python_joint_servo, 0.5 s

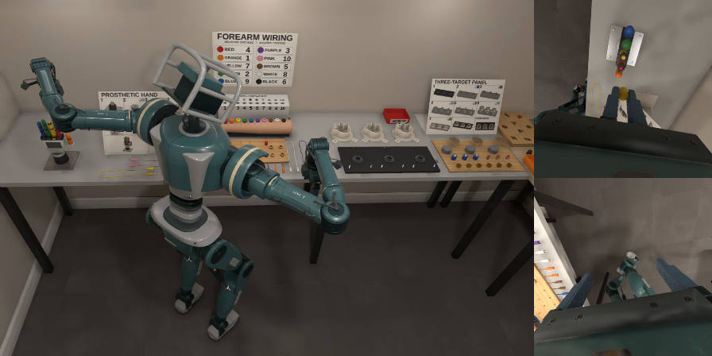R joints 91 91 -85 136 -85 95 -90, 290 -343 1022, 0 0 -100, -71 -70 0, 110. L joints 83 141 -76 74 -87 101 -115, -70 717 1084, 0 0 -100, 76 65 0, 15. Torso joints 427. Base. Camera -707 -774 2120, 60 38 -71, 59 -81 6
right.servo_j([1.592, 1.591, -1.475, 2.368, -1.488, 1.653, -1.568])
right.gripper.move(0.110)
left.servo_j([1.440, 2.453, -1.326, 1.289, -1.512, 1.757, -2.003])
left.gripper.move(0.015)
torso.move(0.427)
base.move(0.000, 0.000, 0.000)

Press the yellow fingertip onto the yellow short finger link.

right.servo_j([1.597, 1.590, -1.471, 2.367, -1.481, 1.661, -1.568])
left.servo_j([1.419, 2.381, -1.322, 1.034, -1.551, 1.750, -2.190])
left.gripper.move(0.000)
torso.move(0.425)
